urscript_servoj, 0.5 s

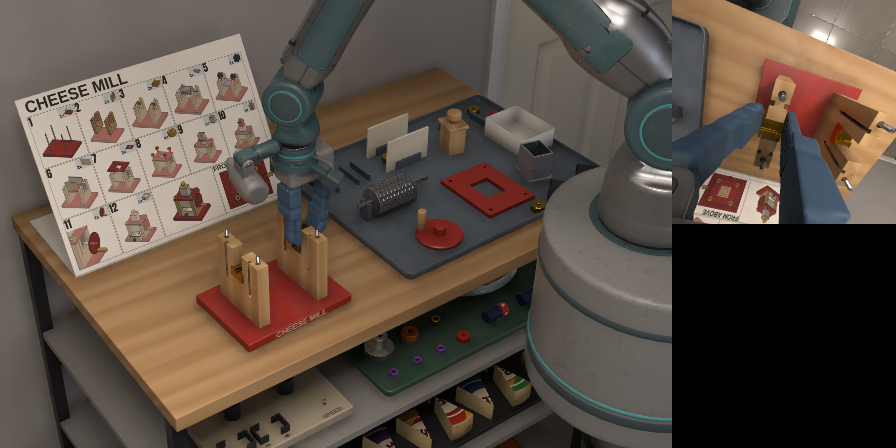R joints -40 46 108 0 27 36, 432 335 123, 0 0 -100, -7 100 0, 26. Torso joints 369. Base. Camera -759 1073 1165, 67 -46 -59, -56 -83 1
servoj([-0.6946, 0.7961, 1.8813, -0.0009, 0.4655, 0.6288])
rq_move(180)
set_torso([0.369])
set_base([0.000, 0.000, 0.0000])

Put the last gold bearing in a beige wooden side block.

servoj([-0.6947, 0.8229, 1.8752, -0.0024, 0.4452, 0.6305])
rq_move(255)
set_base([0.000, 0.000, -0.0001])
